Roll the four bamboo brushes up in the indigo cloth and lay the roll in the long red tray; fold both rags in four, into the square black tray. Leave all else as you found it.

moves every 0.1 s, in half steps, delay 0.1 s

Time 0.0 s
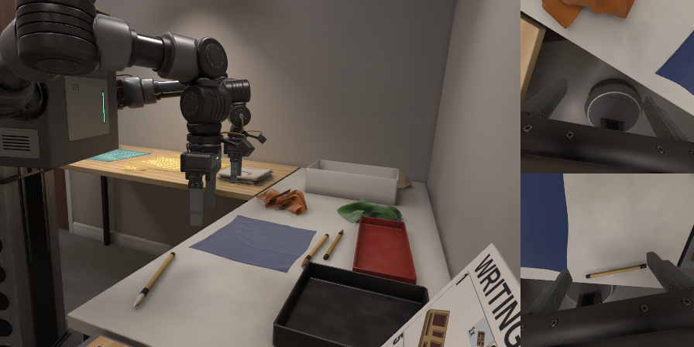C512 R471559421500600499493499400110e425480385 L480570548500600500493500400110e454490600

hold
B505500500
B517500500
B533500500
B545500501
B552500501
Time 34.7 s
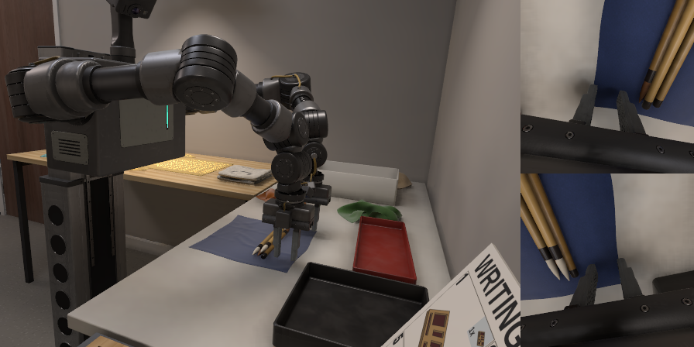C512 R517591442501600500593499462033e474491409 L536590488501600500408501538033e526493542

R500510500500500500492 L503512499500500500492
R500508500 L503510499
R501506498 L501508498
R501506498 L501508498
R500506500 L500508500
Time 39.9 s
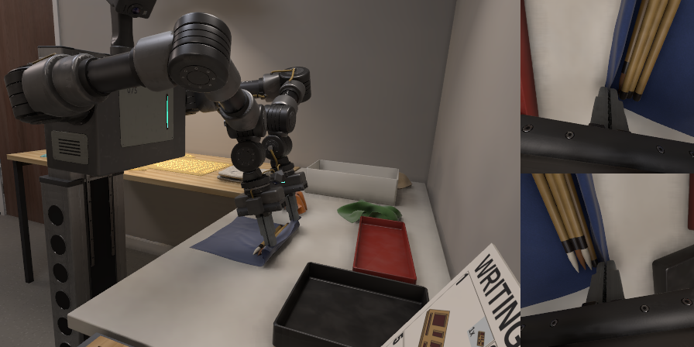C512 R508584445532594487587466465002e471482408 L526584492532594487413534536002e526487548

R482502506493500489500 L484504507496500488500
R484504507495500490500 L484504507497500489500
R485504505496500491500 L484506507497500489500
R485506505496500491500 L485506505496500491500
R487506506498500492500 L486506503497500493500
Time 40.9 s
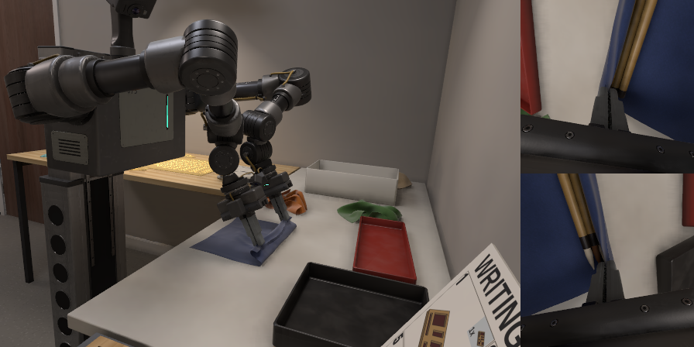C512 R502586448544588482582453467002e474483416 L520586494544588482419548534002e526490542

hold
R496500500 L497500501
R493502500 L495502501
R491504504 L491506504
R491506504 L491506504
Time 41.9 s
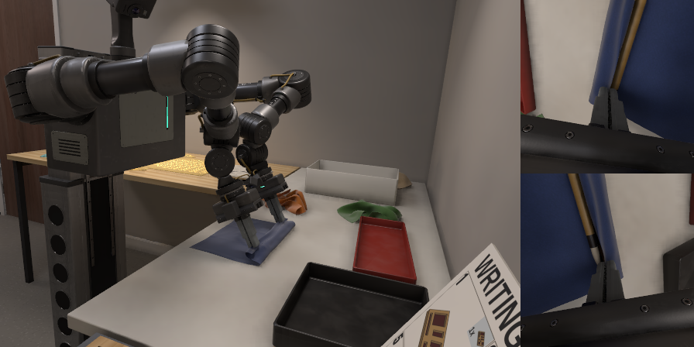C512 R499588449544588482582453467002e475485418 L517588496544588482419548533002e525491540

R497500501500500500515 L497502501500500500514
R503498499500500500507 L501500498500500500507
R504498498500500500513 L504498498500500500513
R507496497 L508496498
R509494496500500500510 L509496496500500500511
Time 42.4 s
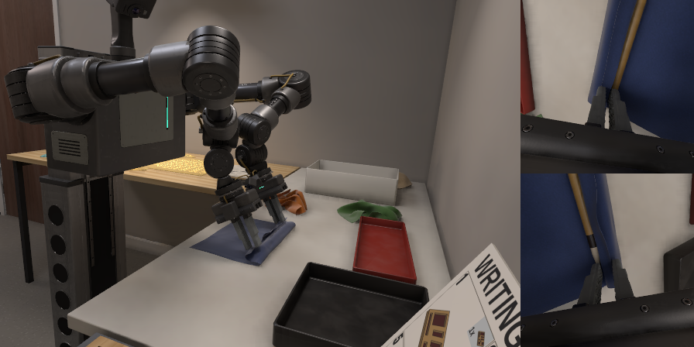C512 R499588449544588482582453467008e475485418 L517588495544588482419548534015e526491540

R508496498 L508496498
R505498499 L505496499
R503498499
L501498498
hold
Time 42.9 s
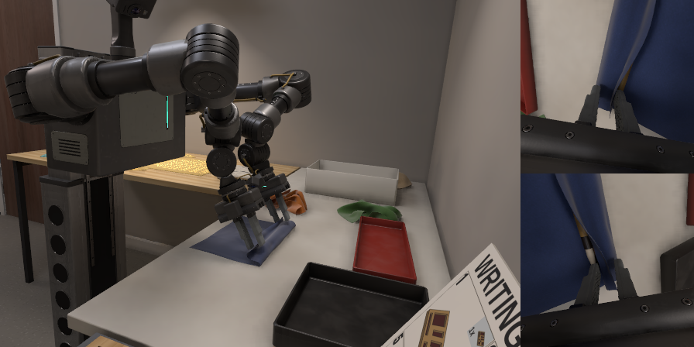C512 R501587448544588482582453467022e474484417 L519587495544588482419548534022e526491542

hold
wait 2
R495502501501500505500 L496502502504500505500
R489502503504500512500 L491502504505500510500
R487502506507500516500 L487502506505500515500
R486504508509500517500 L484502507506500518500
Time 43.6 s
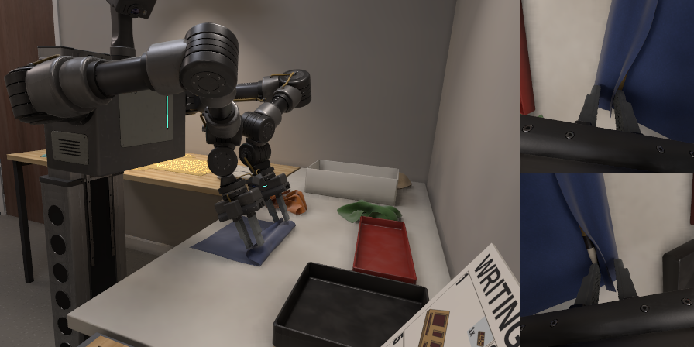C512 R499587449538591484585459466022e474484414 L517588496538591484416541535022e526491543

R486506508508500519500 L486504508508500519500
R487506506508500519500 L486506508509500520500
R484504507509500520500e494498482 L484506507508500521500
R483504509509500520504 L483506509508500521504
R480504509509502520500 L480504509509500520500e500494507
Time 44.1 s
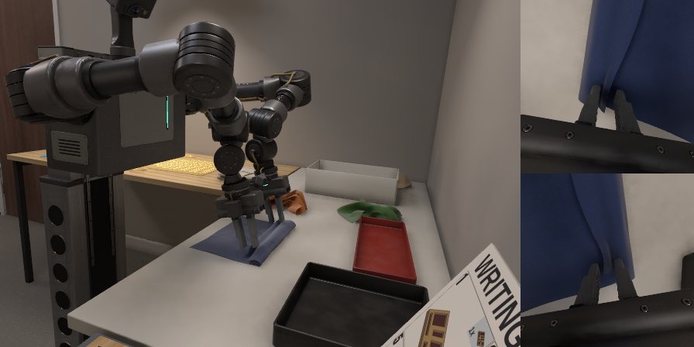C512 R495589451523597490590475464022e472485409 L514589497523597491410525537022e527491548

R479504511509500520500 L479504511508500519500
R478502510508500519500 L478500510506500518500
R475500511506500518500 L475500511507500516500
R470500515505500515500 L470498515508500514500
R465498516504500512500 L464496518506500513500
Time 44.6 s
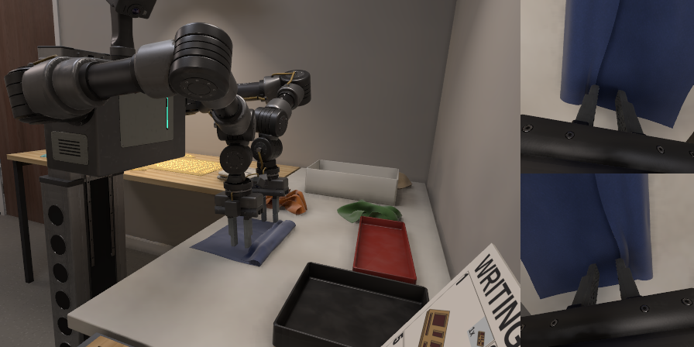C512 R489589454507600497592493462026e472486407 L508589500508600497408508538026e527490549

R455498517504500509500 L457496521504500509500
R450496521503500507503 L452496522503500507503
R446500524 L449500523
R444502523e506500520 L447502522
R448504520500500500495e507500523 L450504521499500502496
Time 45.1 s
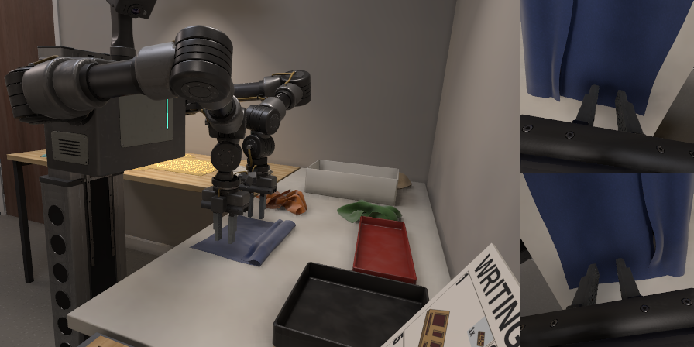C512 R477589459501600500593499462029e473487409 L496589506501600500408501538029e527491549

R454504519500500500496e507502523 L455504520
R462504517 L465506516
R471502513 L472504511
R484502507 L484502507
hold
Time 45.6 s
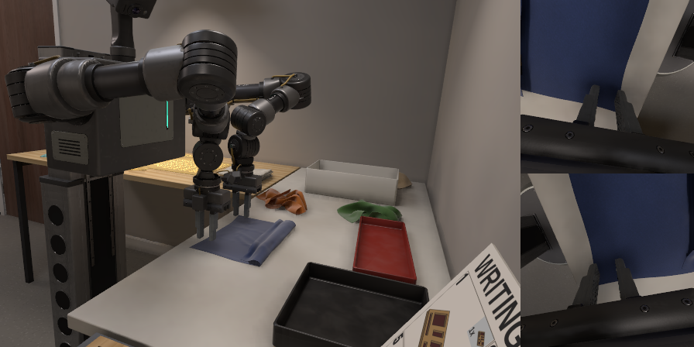C512 R467590463501600499593499462025e474488413 L486590510501600500408501538024e526493546

hold
hold
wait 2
R500504500 L498506499
R500510500 L498512499
R500514500 L501516498e500506493
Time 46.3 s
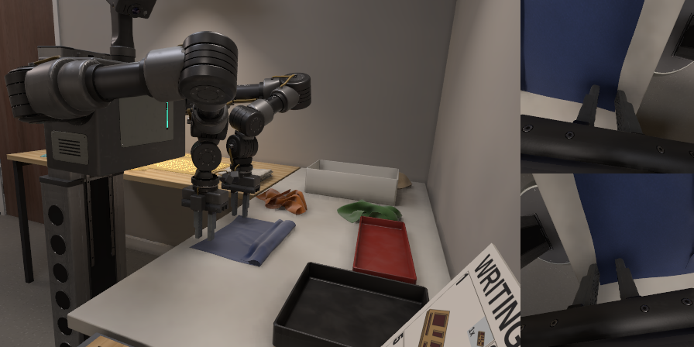C512 R467591463501600500593499462025e474489413 L486591510501600500408501538024e527494545

R500512500 L503514499e499508495
R500510500 L501510498
R500508500 L500506500
L500504500
R500502500 L500506500
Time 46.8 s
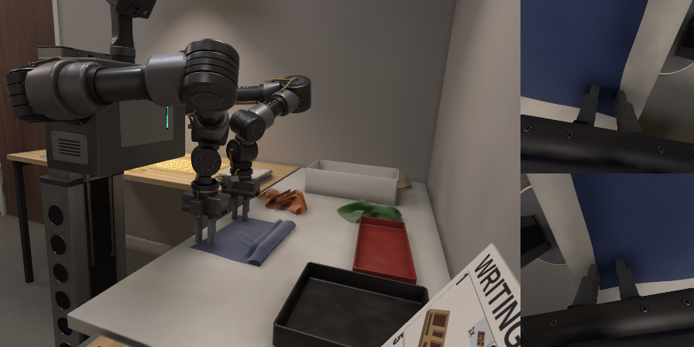C512 R466594463501600499593499462025e475491413 L486593510501600500408501538024e527495545

R500502500
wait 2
R500502500502500501497 L500506500500500500497
R503502499500500500494 L503506499500500500504
L504506498
R505502499500500500497 L504506498501500498507
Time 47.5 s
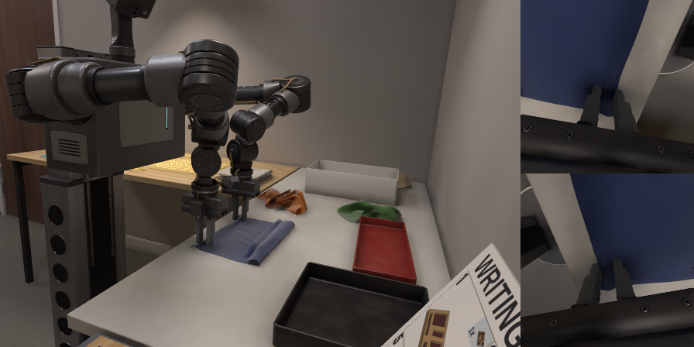C512 R467594463501600500593499462019e475491413 L486593510500600500408500538019e527495545

L504506498
R504502498500500500497 L504506498500500500506
R505502496 L507506497
R507502497500500500497 L505506499498498499507
L505506499
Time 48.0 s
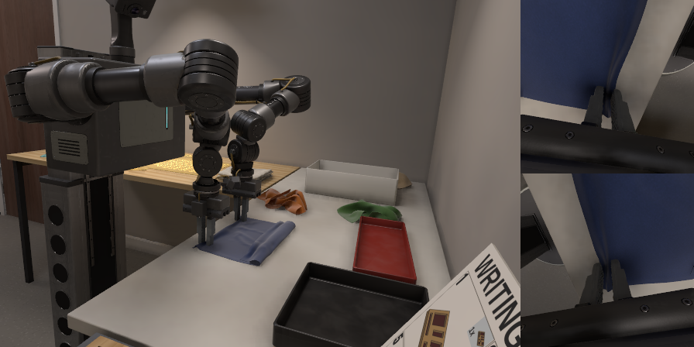C512 R468594463501600500593499462010e474491412 L487593509501600500408500538010e527495545

R504500498500500500497 L505506499500500500506
R504500498 L507504497
R505500499500500500497 L505504499500500500506
R505500499
R504500498500500500505 L503504499
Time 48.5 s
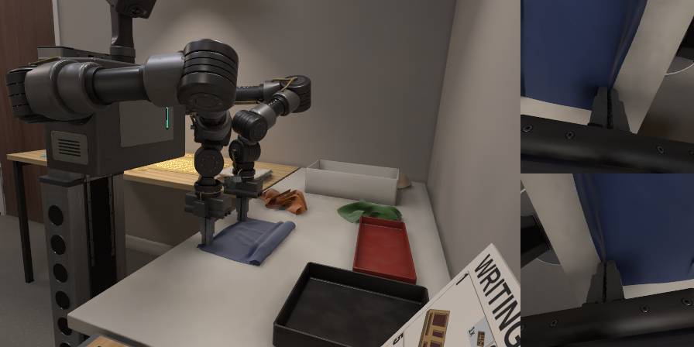C512 R469594463501600500593499462002e474491412 L488593509500600500408500538003e527495546

L503504499500500500490
hold
R502500501500500500497 L500504500500500500505
hold
hold
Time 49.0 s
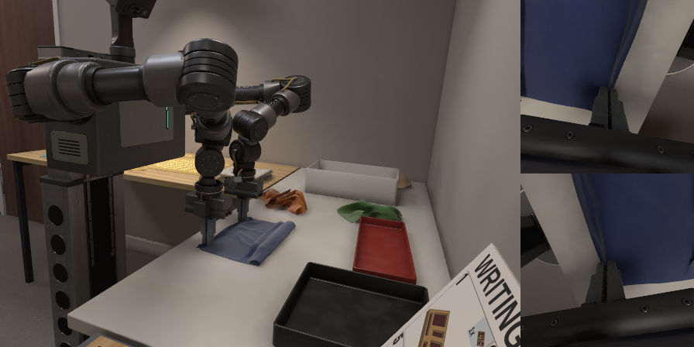C512 R469594462501600500593499462002e474491412 L488593509501600500408500538003e527495546

L500506500500500500495
hold
hold
hold
hold
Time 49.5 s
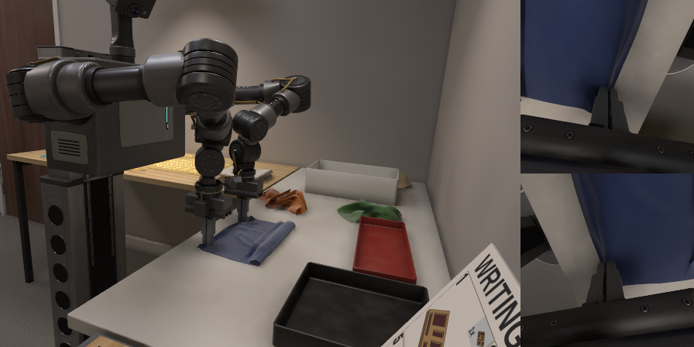C512 R469594462501600500593499462002e474491412 L488593509501600500408501538002e527495546

hold
R503494499 L503498499
R505488499 L505492499
R507482497 L507484497
R508480495 L507480497
R510480495 L508478495
R512480496 L508480495
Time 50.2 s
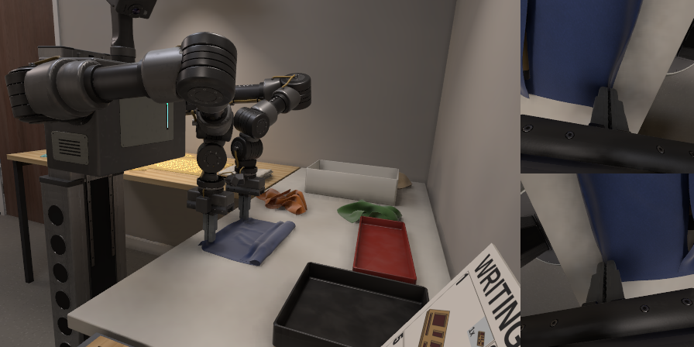C512 R471590462501600500593499462002e473488410 L490590508501600500408501538002e527491547

R516480493 L513482494
R518482490 L519482492
R523484488 L525482489
R529484487 L530482485
R533486485 L534484486
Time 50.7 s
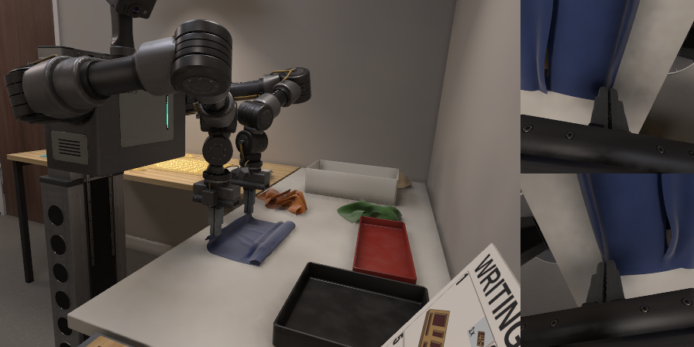C512 R476585459500600500593500462002e471484407 L495585506500600500408500538002e526487550

R535490484e494486491 L535488484
R538494483 L538494483
R541496483 L541498483e499494502
R545498480 L544500482e498494499
R547498480 L546500478
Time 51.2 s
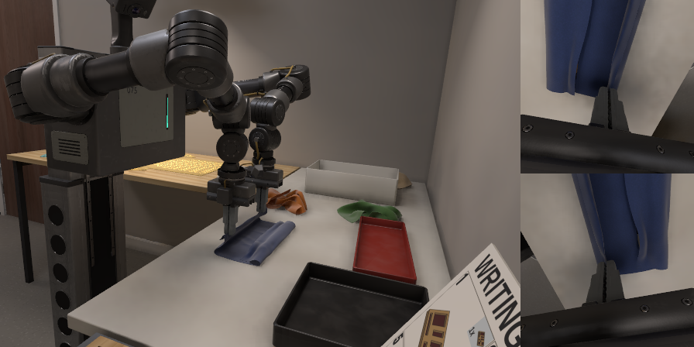C512 R485583455500600500593500462002e470482405 L505583502500600500408500538002e526485551

R546500478 L544498477
R545500480 L543498479
R541502483 L538500483
R540502484 L537502485
R535504484 L534504486
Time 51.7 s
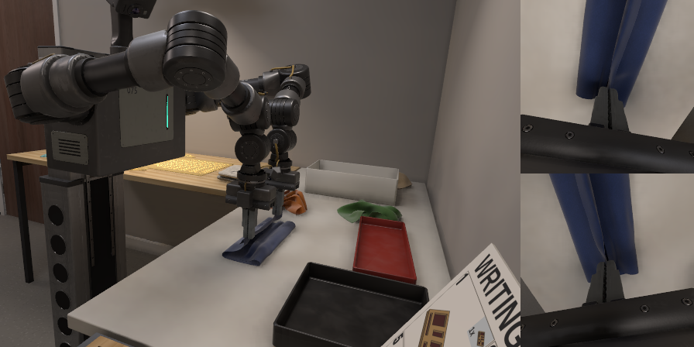C512 R497583450500600500593500462002e470483404 L516583497500600500408500538002e526486550

R533504485 L534506486
R530506485 L530506485
R529508487 L526506488
R525510489 L525508489
R522510490e504502509 L522510490
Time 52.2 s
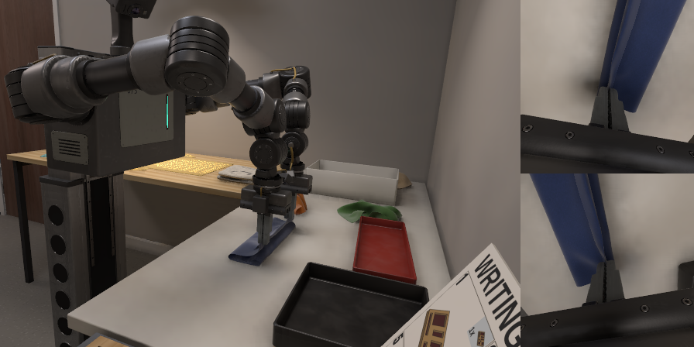C512 R506585446500600500593500462002e471485405 L524585493500600500408500538002e526488547

R519510492 L519510492
R517510491 L518512494
R513510494 L515510495
R510508495 L512506496
R507504497 L505502499
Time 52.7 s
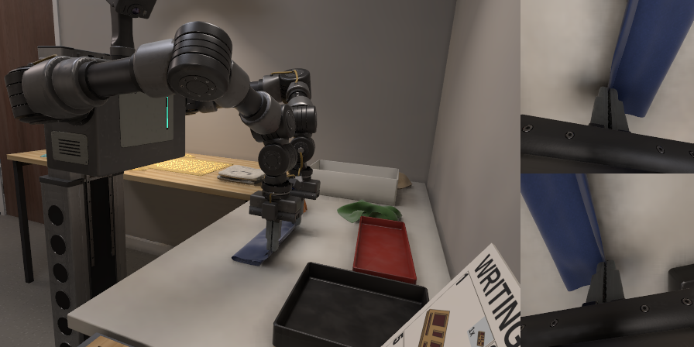C512 R510587444500600500593500462002e472486407 L529587491500600500408500538002e526490545

hold
hold
R503502499 L505502499
R509506496 L510504495
R515508495 L513508494
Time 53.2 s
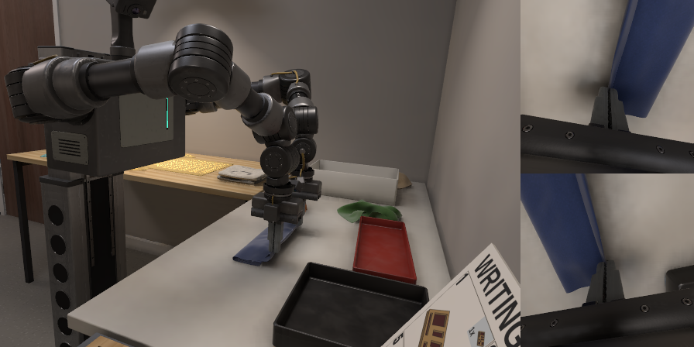C512 R511588444501600500593499462002e472487407 L530588491501600500408500538002e526490545

R516508496 L513508494
R515508495 L513506494e499500490
R515508495 L515506495e499500490
R513508494 L512506496e499504490
R512508496 L512508496e500508493
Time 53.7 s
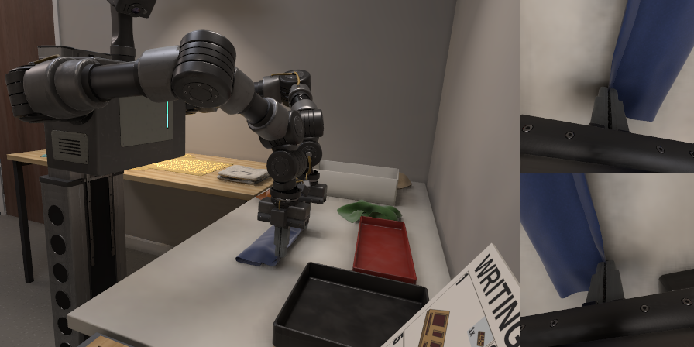C512 R515590442500600500593500462002e473489409 L534590489500600500408500538002e526491543

R513508494 L512508496e500508493
R513508494 L509508496e500508493
R510506495 L507508497e499502495
R507504497 L507506497e499500495
Le499500497
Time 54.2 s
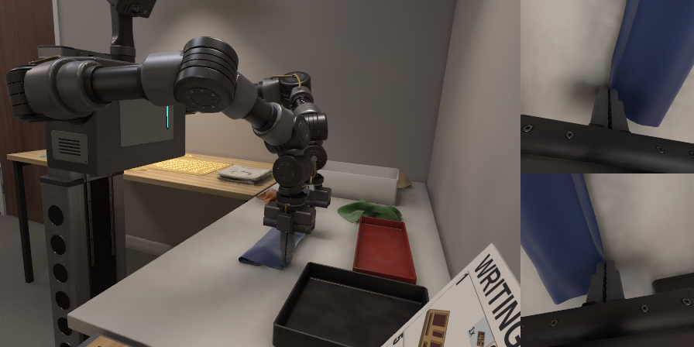C512 R518592441500600500593500462002e474491410 L536592488500600500408500538002e526492541

hold
R500500500
hold
hold
R504500498 L503500499
R507500497 L507500497
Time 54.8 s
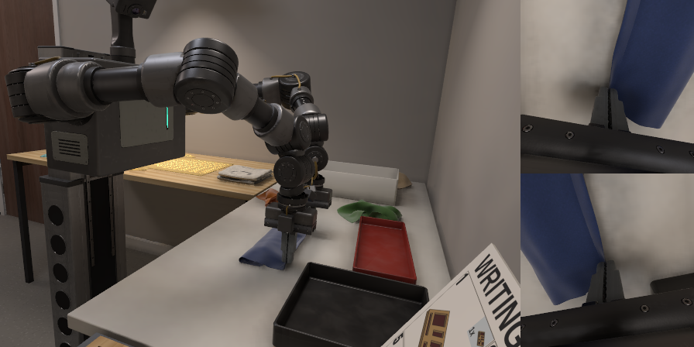C512 R519592441501600500593499462002e474491410 L537592488501600500408500538002e526492541

R509498496 L508500495
R507498497500500500514 L507498497500500500515
R500496500500500500509 L500496500500500500509
R493494503500500500520 L493494503500500500517
R490492505 L488492504
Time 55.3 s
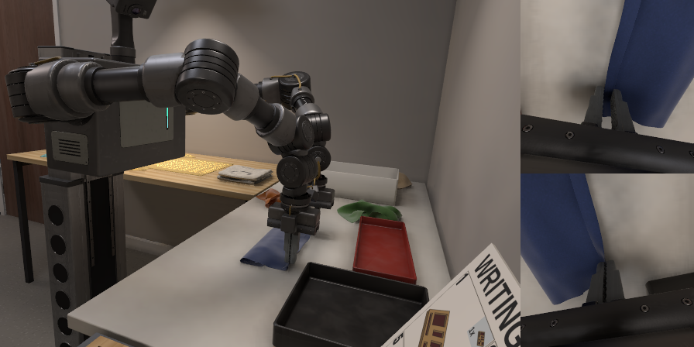C512 R520592440500600500593500462011e474491411 L538592487500600500408500538011e526492540

R491494504 L491492504
R498496499 L500496500
R510500495 L512500496
R521500492 L524500491
R527502490 L531500488
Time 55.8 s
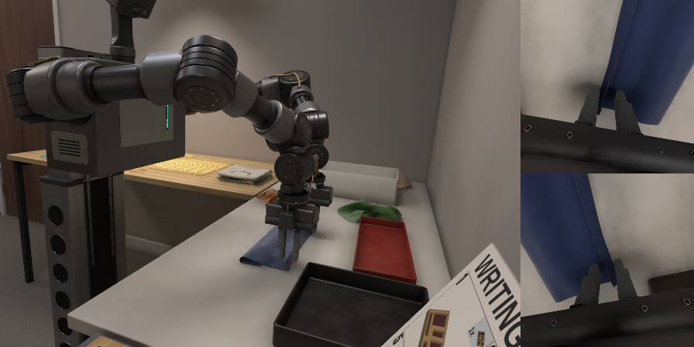C512 R520591440500600500593500462022e474491411 L538591488500600500408500538022e526492540

R528500489 L528500489
R522500490 L522502490
R513498494
L504500498
R500500500
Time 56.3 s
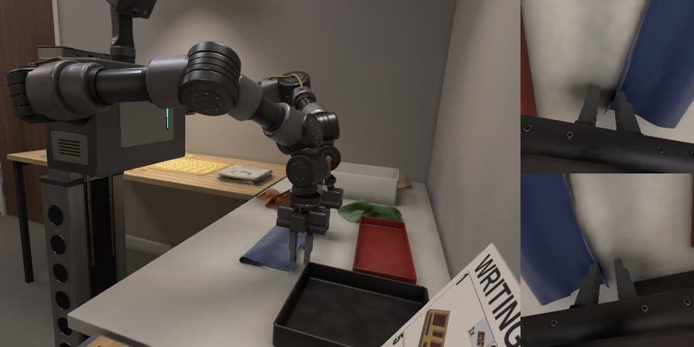C512 R525591438500600500593500462022e475492414 L543591485500600500408500538022e525493537

hold
R500500500
R500500500500500500504 L500500500500500500505
R498494492 L500492500
R494484480500500500507 L499480497500500500509
R491474469 L499470495
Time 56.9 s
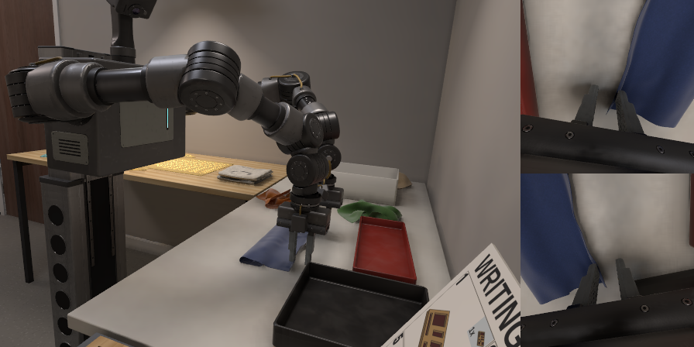C512 R525590436500600500593500462029e474491412 L544589485500600500408500538031e525492537

R488468462500500500504 L499468495501500498505
R481470463 L498470496
R472474462500500500503e479470457 L498476496500500500505
R462480463e475470452 L492486493
R451484466500500500504 L484494488500500500505
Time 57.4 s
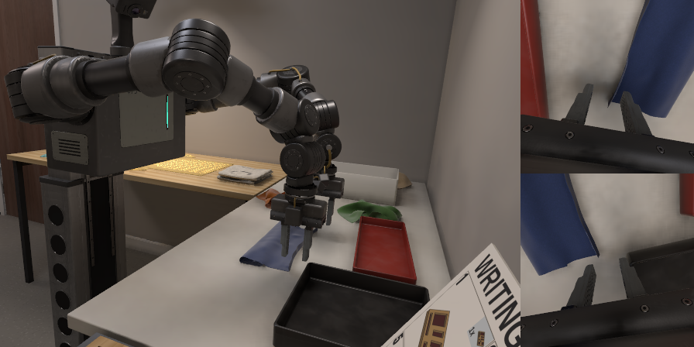C512 R519583427501600500593499462036e469484401 L543582484501600500408501538041e524487537

R440488468 L467500485
R433490469500500500503 L452500483500500500505
R432490473 L441500481
R431492479501500503504 L435498477500500500505
R436492482 L431500475e493494477
